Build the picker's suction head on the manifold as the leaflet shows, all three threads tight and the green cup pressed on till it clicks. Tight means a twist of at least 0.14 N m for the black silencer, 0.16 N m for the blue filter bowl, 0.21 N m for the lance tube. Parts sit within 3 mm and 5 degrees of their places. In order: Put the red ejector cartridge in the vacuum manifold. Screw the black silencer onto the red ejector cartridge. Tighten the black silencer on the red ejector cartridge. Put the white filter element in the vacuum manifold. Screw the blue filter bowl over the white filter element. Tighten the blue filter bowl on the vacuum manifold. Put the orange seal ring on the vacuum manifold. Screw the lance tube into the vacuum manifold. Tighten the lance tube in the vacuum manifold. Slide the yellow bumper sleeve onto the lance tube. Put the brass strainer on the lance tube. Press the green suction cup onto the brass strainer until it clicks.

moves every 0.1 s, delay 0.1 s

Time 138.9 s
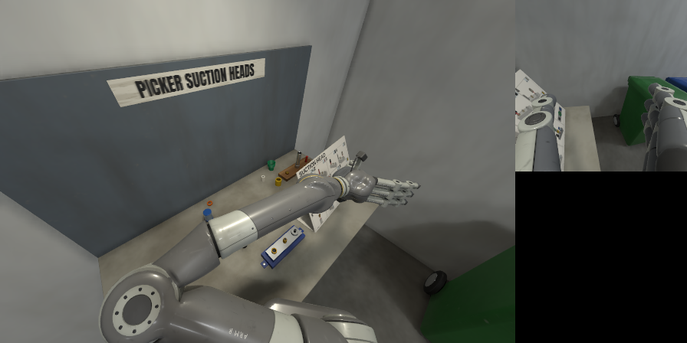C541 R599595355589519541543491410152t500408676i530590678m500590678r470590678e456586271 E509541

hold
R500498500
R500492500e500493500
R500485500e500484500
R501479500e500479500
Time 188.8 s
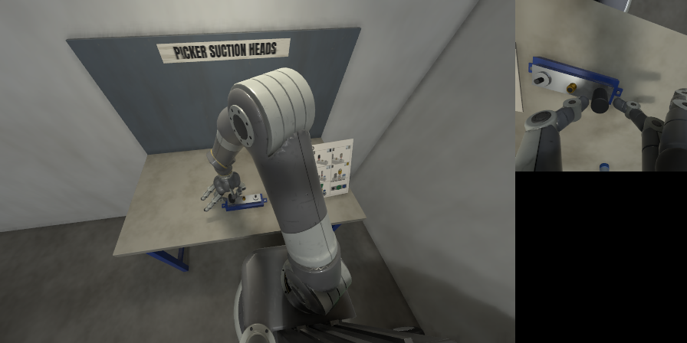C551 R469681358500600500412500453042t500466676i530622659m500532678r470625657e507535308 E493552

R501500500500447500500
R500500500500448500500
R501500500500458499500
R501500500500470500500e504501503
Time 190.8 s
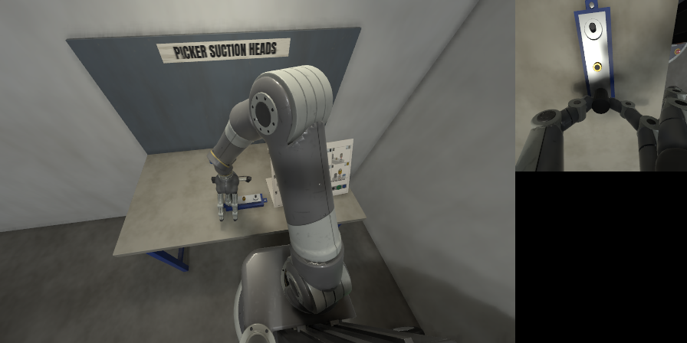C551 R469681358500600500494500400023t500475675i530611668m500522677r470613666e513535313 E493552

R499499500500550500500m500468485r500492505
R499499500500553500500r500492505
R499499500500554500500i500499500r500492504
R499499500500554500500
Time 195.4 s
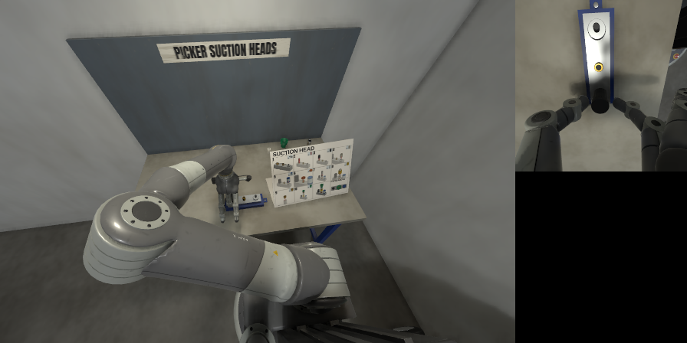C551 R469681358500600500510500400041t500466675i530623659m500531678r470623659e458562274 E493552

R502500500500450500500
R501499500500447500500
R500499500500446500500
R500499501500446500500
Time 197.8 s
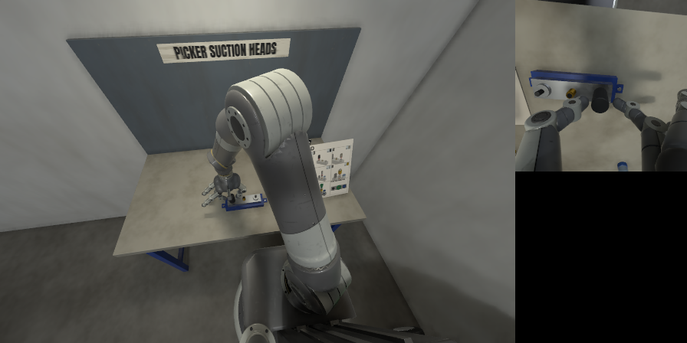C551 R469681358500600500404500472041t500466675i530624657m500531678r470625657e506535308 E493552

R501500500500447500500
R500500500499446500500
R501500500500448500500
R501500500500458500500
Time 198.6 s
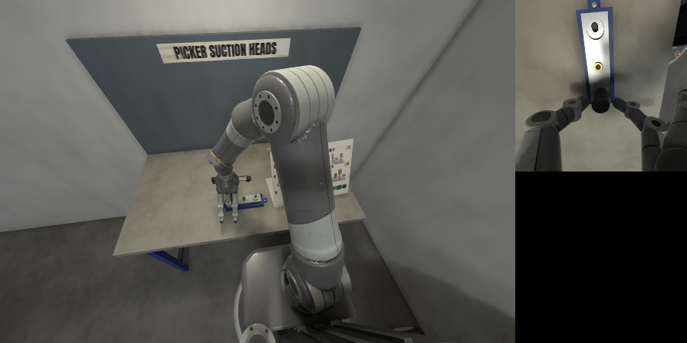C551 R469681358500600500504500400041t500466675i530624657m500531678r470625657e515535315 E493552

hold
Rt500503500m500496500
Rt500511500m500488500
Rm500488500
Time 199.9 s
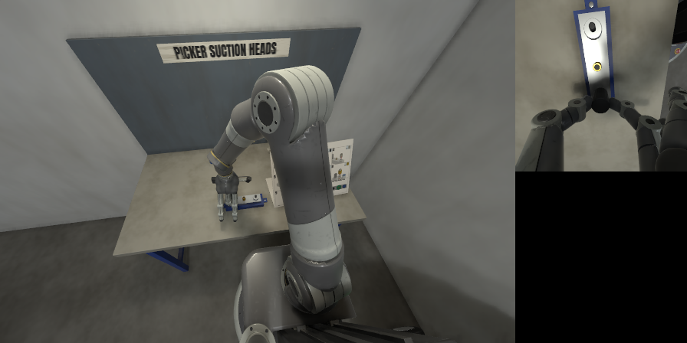C551 R469681358500600500494500400023t500475675i530614666m500521678r470614665e513535314 E493552

R500499500500553500500i500492505r500492505
R499499500500556500500i500494504r500492505
R499500500500557500500i500493504r500492505
R499499500500557500500i500496502r500491504e484500489
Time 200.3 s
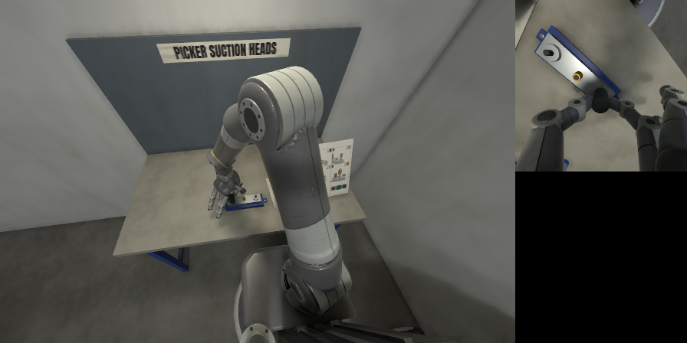C551 R469681358500600500427500432023t500475675i530605672m500521678r470604672e509535310 E493552

R500499500500557500500
R499500500500557500500i500498501r500496502
R500500501500557500500
R499499501500557500500
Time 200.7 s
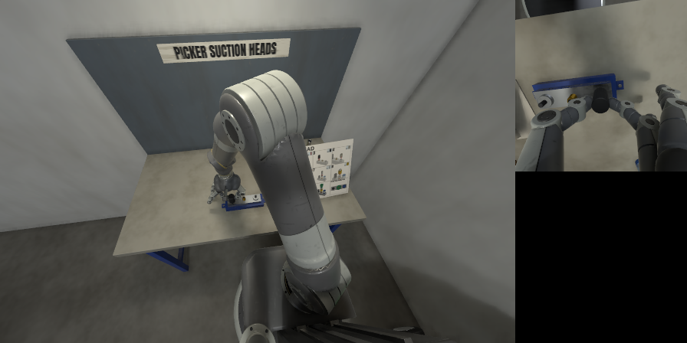C551 R469681359500600500401500514023t500475675i530601674m500521678r470595676e502535306 E493552

R499499501500557500500
R500500501500557500500e483503487
R500500501500556500500
R500500500501556500500
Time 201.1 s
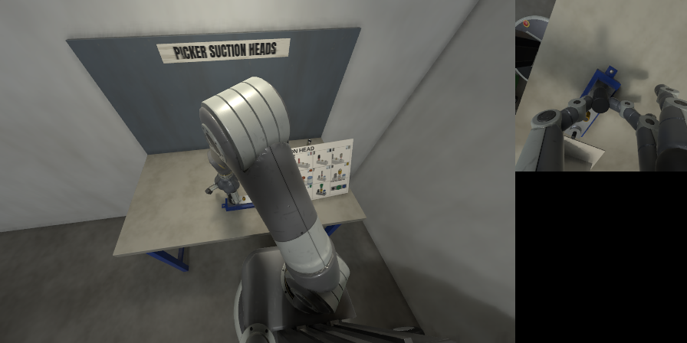C551 R469681359500600500448500586023t500475675i530599675m500521678r470595676e496536301 E493552

R500500500501557500500
R500500500500557500500
R500500500500557500500
R500500500500557500500e479508485
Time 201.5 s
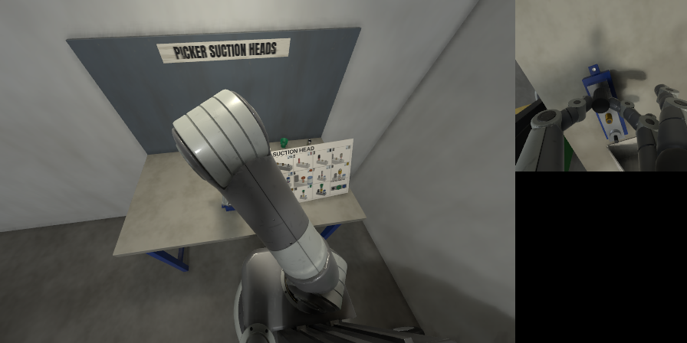C551 R469681359500600500533500594023t500475675i530599675m500521678r470595676e489538296 E493552

R500500500500557500500
R501500500500557500500
R501500500500557500500
R501500500500557500500
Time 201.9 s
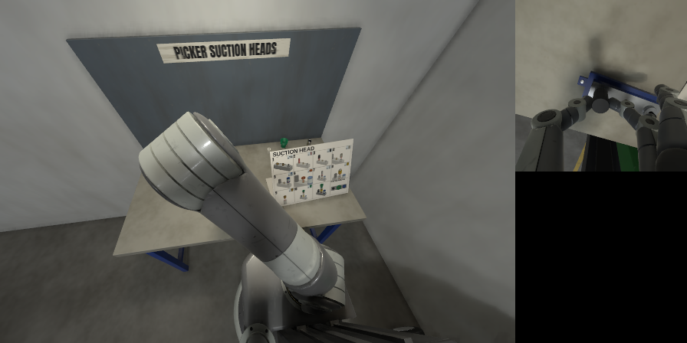C551 R469681359500600500590500544023t500475675i530599675m500521678r470595676e480542290 E493552

R501500500500557500500e474518481
R500500499500557500500
R500500499500554499500
R500500500500545499500
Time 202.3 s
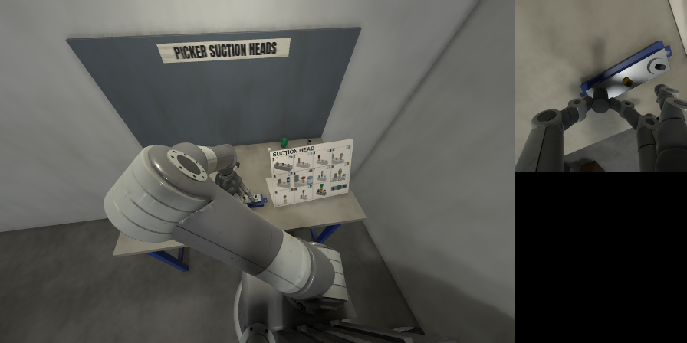C551 R469681358500600500586500449023t500475675i530599675m500521678r470595676e469550282 E493552

R500500500500534500500
R500500499500523500500
R500500499500515500500
R500500500500507500500
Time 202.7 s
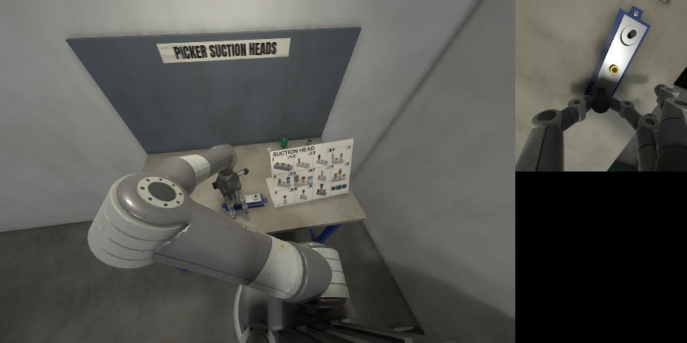C551 R469681358500600500546500411023t500475675i530599675m500521678r470595676e462557277 E493552

hold
hold
R500499499500506500500
R500499499500511500500
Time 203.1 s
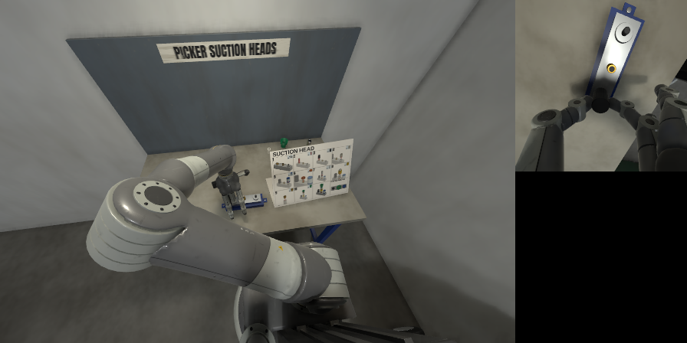C551 R469681358500600500541500409023t500475675i530599675m500521678r470595676e461557276 E493552

R500500500500508500500
hold
hold
Rt500518493i500499500m500473489
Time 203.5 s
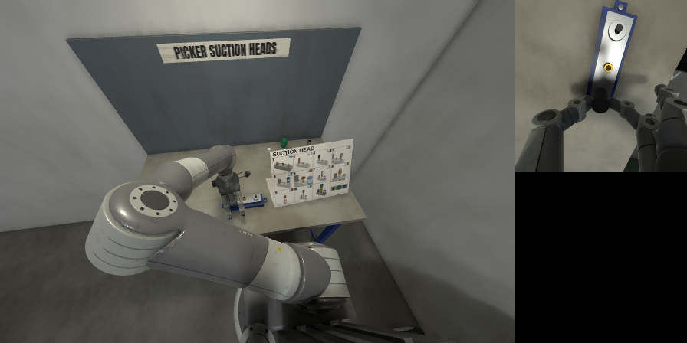C551 R469681358500600500532500405023t500475675i530599675m500521678r470595676e460559276 E493552

Rt500506498m500491497
Rt500499500i500501500m500501500
Rt500498500i500501500m500502500
Rt500497500m500503500
Rt500496500m500503500
Rt500488500i500512492m500512500r500514492
Rt500490500i500514491r500519489
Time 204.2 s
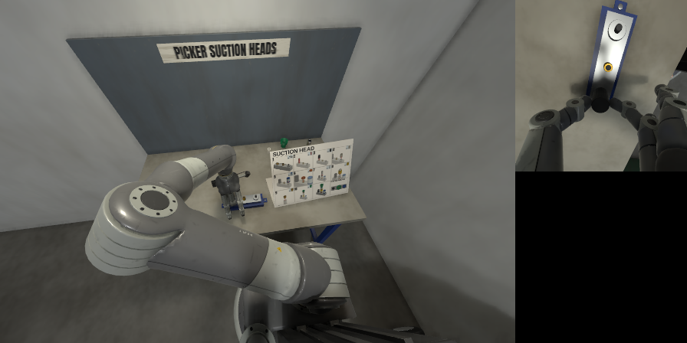C551 R469681358500600500531500405030t500471676i530599675m500524678r470595676e460559275 E493552

Rt500494500i500515490m500508500r500520488
Ri500515489r500517488
Ri500512491r500511491
Rr500507494
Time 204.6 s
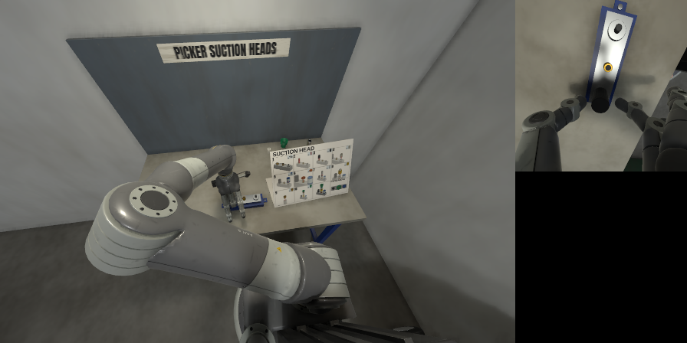C551 R469681358500600500531500405050t500462676i530616664m500535678r470617664e460559275 E493552

Ri500504497r500504497
hold
hold
R501488501500499500500
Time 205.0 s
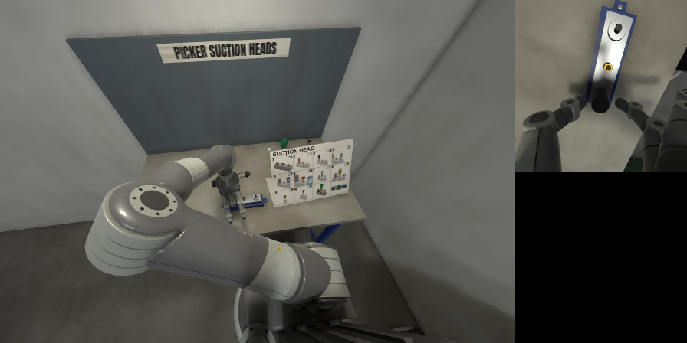C551 R469681358500600500531500405050t500462676i530624658m500535678r470625657e460559275 E493552

R501477504501495500500i500502498
R500475511501486500500
R500479519501477500500
R501484526501470499500
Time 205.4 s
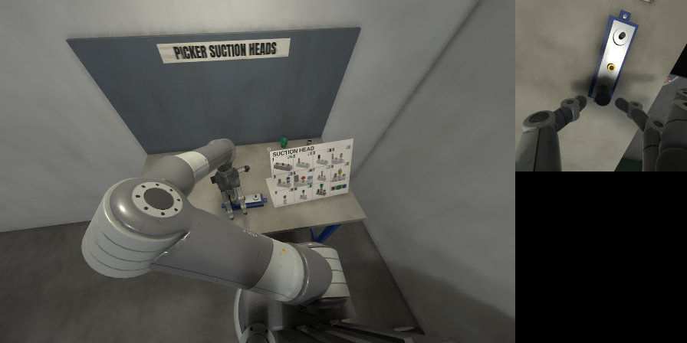C551 R469675360500600501537501407050t500462676i530623659m500535678r470624657e463554275 E493552

R502488527502466499500i500503497
R502491528503465499500
R502493528503466498500
R503495528502466498500
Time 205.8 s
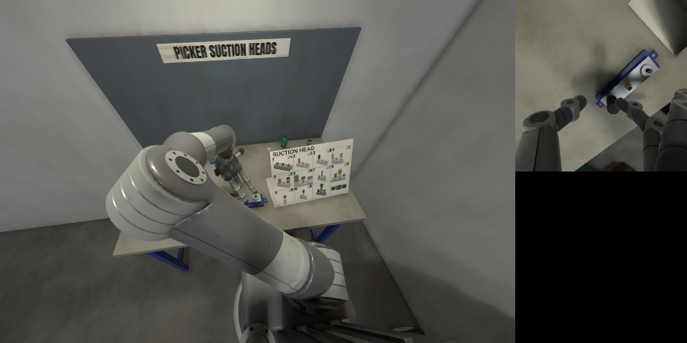C551 R470668372500600504580502440050t500462676i530623659m500535678r470624657e471548285 E493552

R505497528502465498500
R506498528503466498500
R507497527503466498500
R508498526503466497500
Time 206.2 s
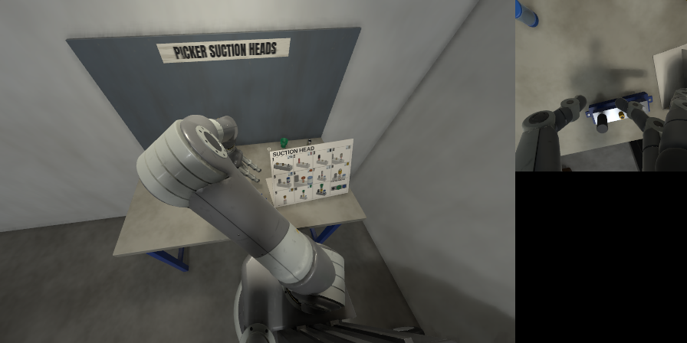C551 R471667383501600507599500483050t500462676i530622659m500535678r470624657e476547295 E493552

R510499526503466497500
R511499526503466497500
R513499526503466496500
R515499525503466496500
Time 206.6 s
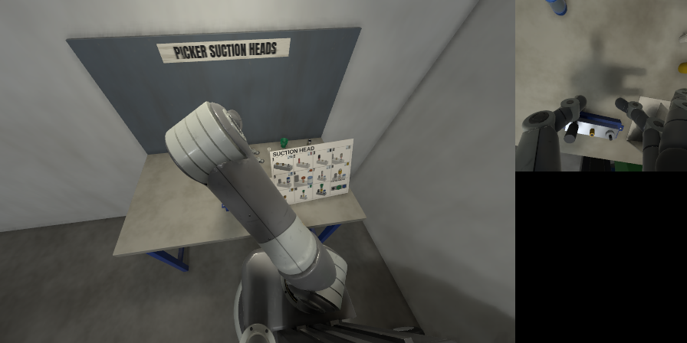C551 R476666397501599512591494542050t500462676i530622659m500535678r470624657e483546305 E493552

R515500525503466496500
R517500525503466495500
R517500525503466494500
R518501525503466494500
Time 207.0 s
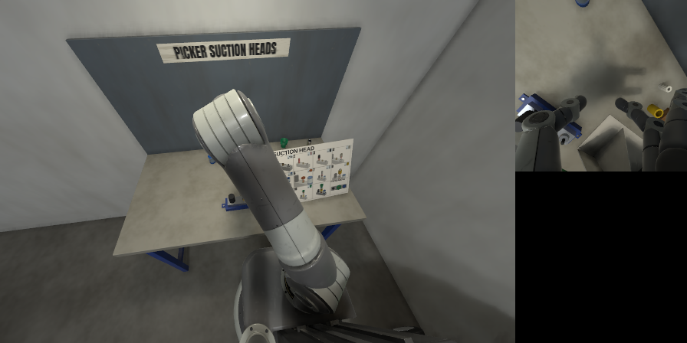C551 R481666407500599516561487578050t500462676i530622659m500535678r470624657e491545314 E493552

R519501525503466494500e515504518
R520502525503466493500
R519502524503467493500
R520502525503467493500
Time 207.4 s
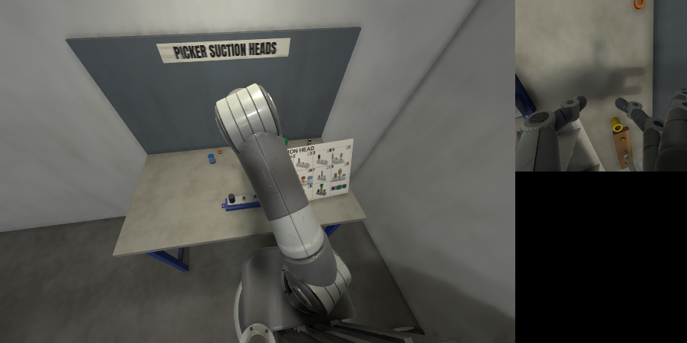C551 R490666420501598520505480598050t500462676i530622659m500535678r470624657e498547322 E493552

R521503525503467492500
R521504525503466492500
R521504524503466492500
R523504525503467491500
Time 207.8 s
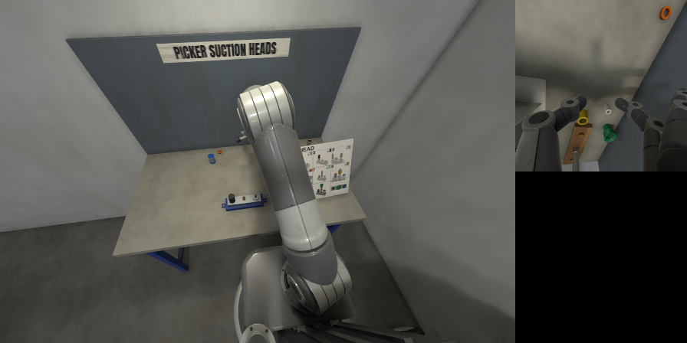C551 R498668429501597524459478589050t500462676i530622659m500535678r470624657e507549330 E493552

R522506525503467491500
R521509525503468491500
R522509525503469490500
R521511523503471491500
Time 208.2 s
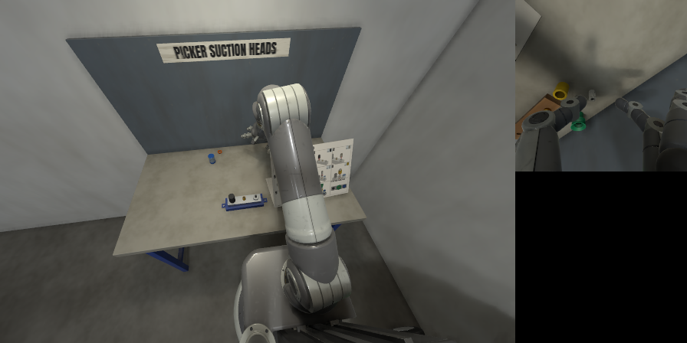C551 R509671442501596529414486550050t500462676i530622659m500535678r470624657e517553338 E493552

R518512521502474492500
R515515518502479493500
R512518514502484495500
R507517508502490497500
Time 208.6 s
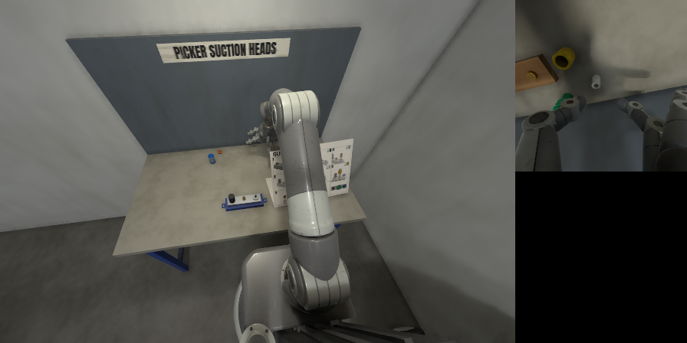C551 R517676452501595532401497512050t500462676i530622659m500535678r470624657e524560345 E493552

R503514504501496499500
R501509500500499499500
R500504500
hold
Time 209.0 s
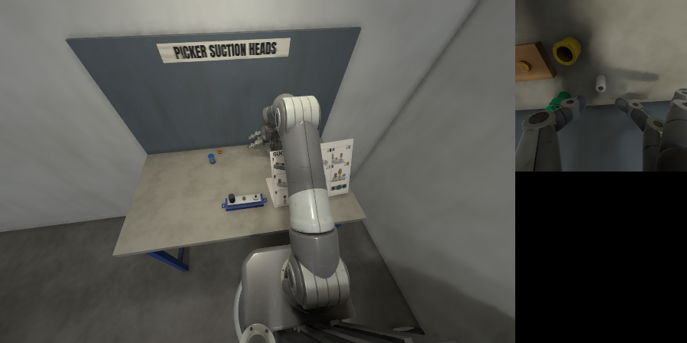C551 R519683454501595532400500502050t500462676i530622659m500535678r470624657e527564348 E493552

hold
hold
R500504500
R500509499
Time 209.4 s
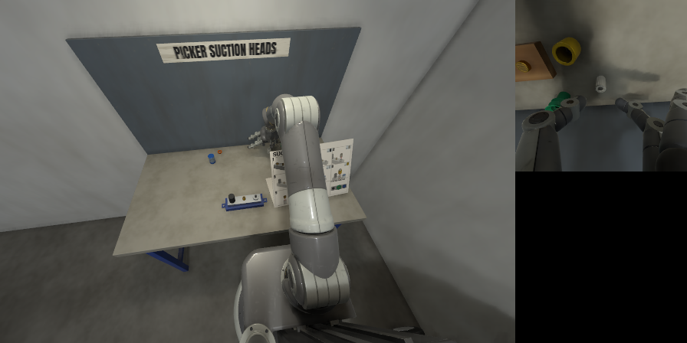C551 R519683454501595533400500502050t500462676i530622659m500535678r470624657e526564348 E493552

R500514499
R500516500
R500516500
R500515500
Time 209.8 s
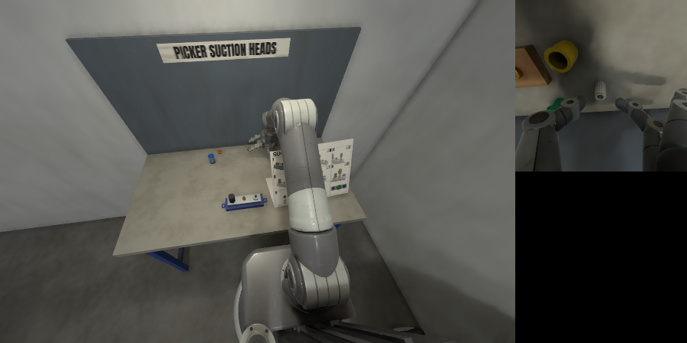C551 R519689454501595533400500502050t500462676i530622659m500535678r470624657e526567350 E493552

R500511499
R500506500
R500503500
R500502500
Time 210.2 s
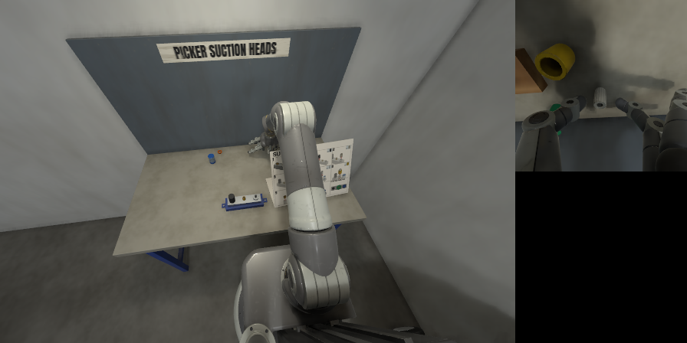C551 R519694454501595533400500502050t500462676i530622659m500535678r470624657e526570352 E493552

hold
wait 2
R501500500t500505500i500502498m500495500
hold
Rt500505500m500495500
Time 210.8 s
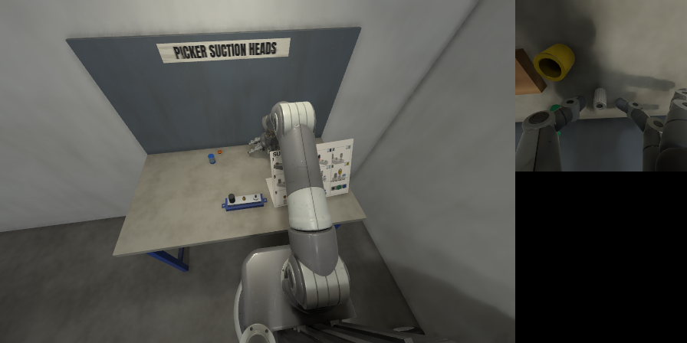C551 R519694454501595533400500502050t500462676i530622659m500535678r470624657e526570352 E493552

Rt500505500m500495500
Rt500505500m500495500
Rt500505500m500495500
Rt500505500m500495500
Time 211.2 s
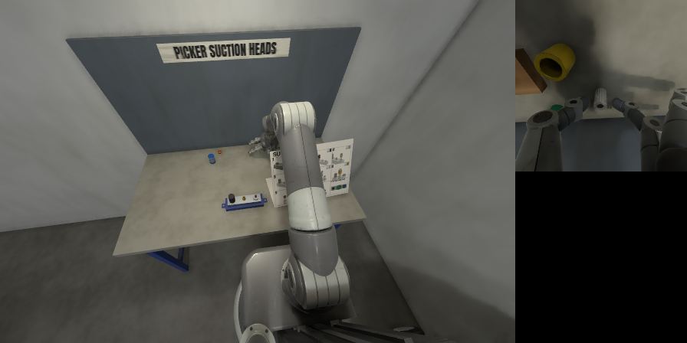C551 R519694454501595533400500502035t500469676i530621660m500528678r470624657e526570352 E493552

Rt500505500m500495500
Rt500505500m500495500
Rt500505500m500495500
Rt500504500m500495500
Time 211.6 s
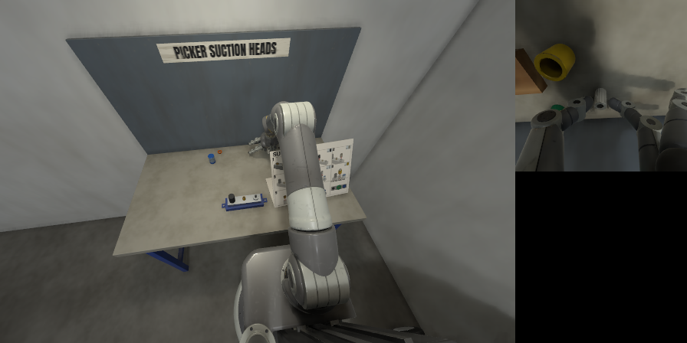C551 R519694454501595533400500502024t500475676i530621660m500522678r470624657e526570352 E493552

Rt500504500m500495500
R500499500t500501499m500496498
R500497500t500504498i500500499m500492496r500497502
R500495500t500507497i500496503m500488495r500493506
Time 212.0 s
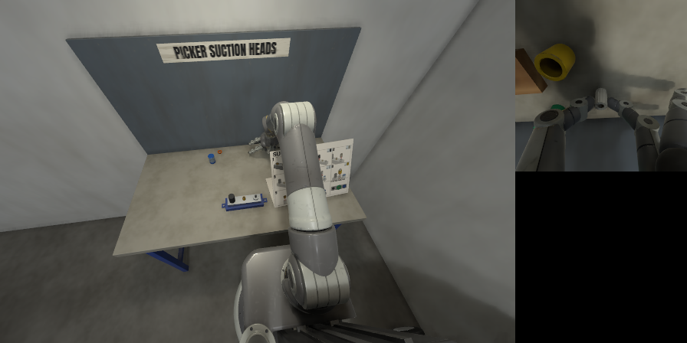C551 R519694454501595533400500502019t500477676i530621660m500520679r470624657e526570352 E493552

R500492500i500493506m500490496r500493506
R500492500i500494505r500492506
R500493500i500495503m500490497r500492506
R500495500i500496503r500492506
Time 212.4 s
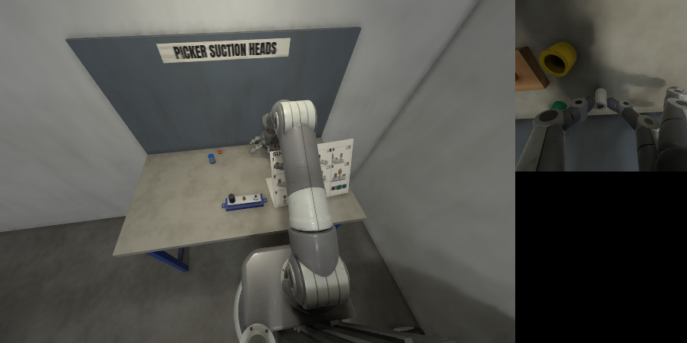C551 R519691454501595533400500502018t500478675i530613667m500519677r470617664e526569351 E493552

R500497500i500498501r500492505
Ri500501499r500493505
hold
Ri500497502r500496502
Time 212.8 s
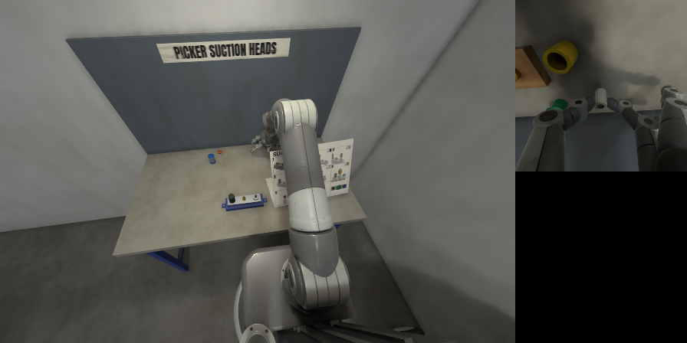C551 R519689454501595533400500502018t500478675i530608670m500519678r470607671e526568351 E493552

Ri500495503r500501499
hold
R498495498i500498501r500498501
R495486495i500498501e493488492
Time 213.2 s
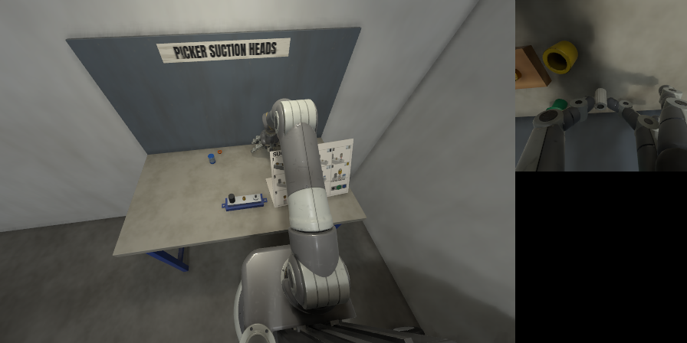C551 R519690454501595533400500502018t500478675i530604673m500519678r470606671e526568351 E493552

R489479487500500499500e486481486
R480477478500500497500e481477480
R473479468499499495500i500498501r500498501e475475475
R467481461498499495500
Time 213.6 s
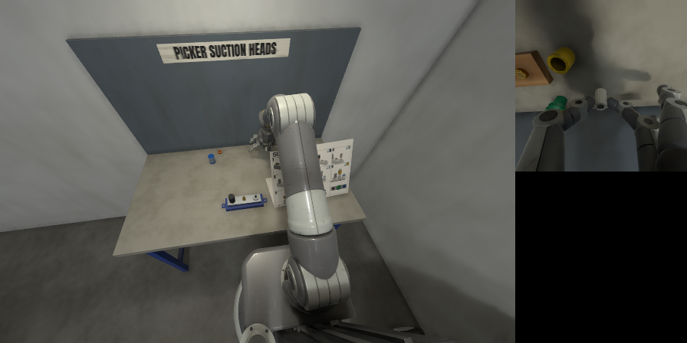C551 R514682448503594533400502502017t500478675i530602673m500519678r470602673e521560345 E493552

R466484456498500495500
R467487452499500495500i500498501r500498501
R469488450499499496500
R473488448499498497500
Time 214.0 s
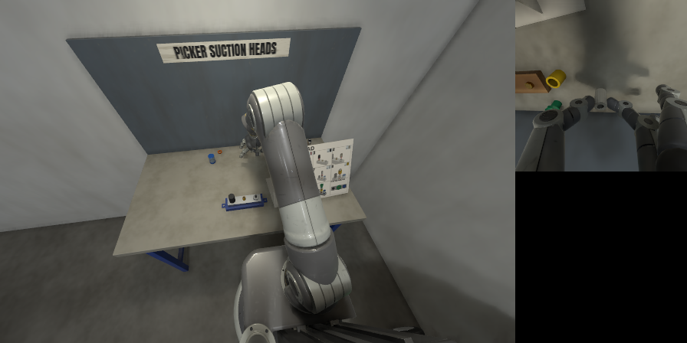C551 R500675429509594532400509501017t500478675i530601674m500519678r470601674e509549331 E493552

R479489445499497498500
R484489443499497500500
R489489442499497502500
R496490441499497503500
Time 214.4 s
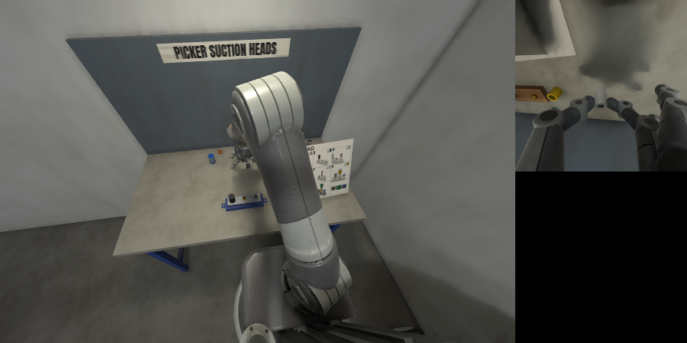C551 R490670405509594532401511496017t500478675i530600675m500519678r470600675e506538313 E493552

R504493442499496503500
R510495444499495504500
R514499449499496505500
R517504456499496506500
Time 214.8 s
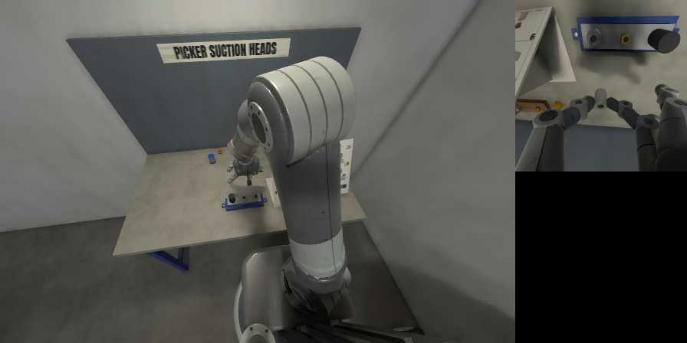C551 R491666380502594533401506490017t500478675i530600675m500519678r470600675e515527296 E493552

R516510464499497505500
R514515474499498503500
R509517484
R504516493500499500500
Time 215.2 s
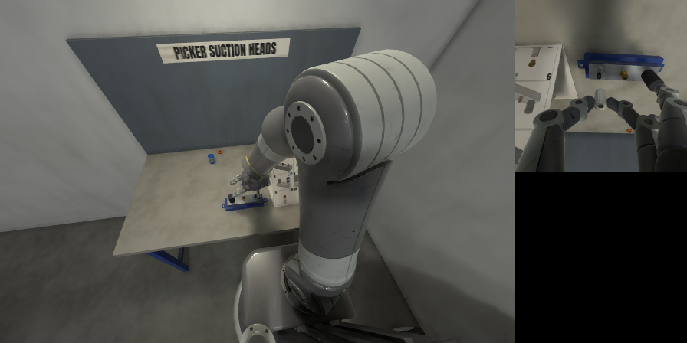C551 R498670364494594532401498485017t500478675i530599675m500519678r470600675e523524289 E493552

R501512498
R500506500
R500502500
hold
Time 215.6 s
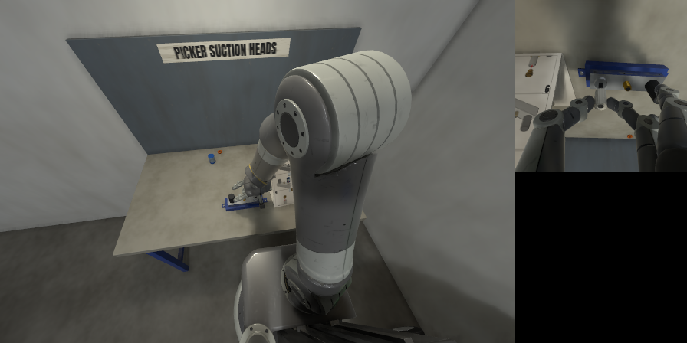C551 R499675362493594532401498485017t500478675i530599675m500519678r470600675e521525292 E493552

hold
R500501500
R500502500
R500503500
R500504500
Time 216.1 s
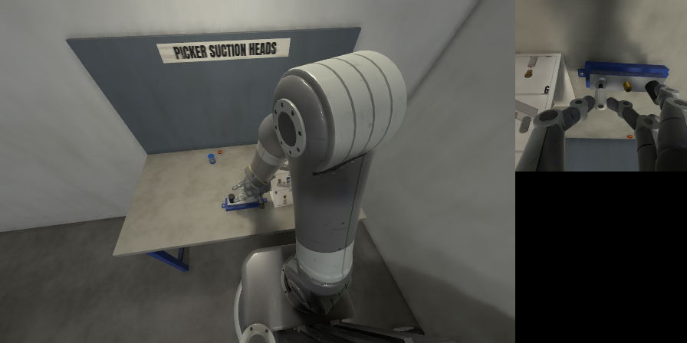C551 R499676362493594532401498485017t500478675i530599675m500519678r470600675e520525293 E493552

R500505500
R500506500
R500507500
R500508500
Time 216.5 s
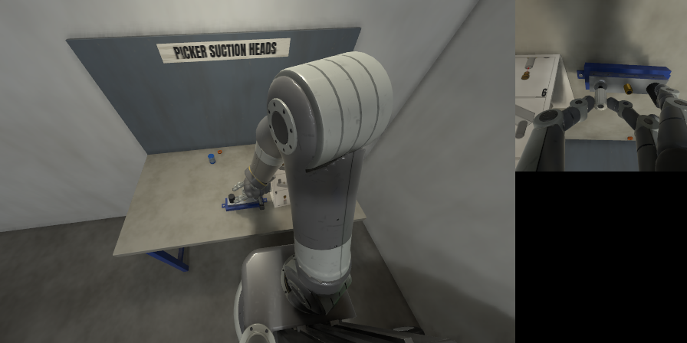C551 R499678362493594532401498484017t500478675i530599675m500519678r470600675e518526295 E493552

R500507500
R500504500
R500502500
R500502500
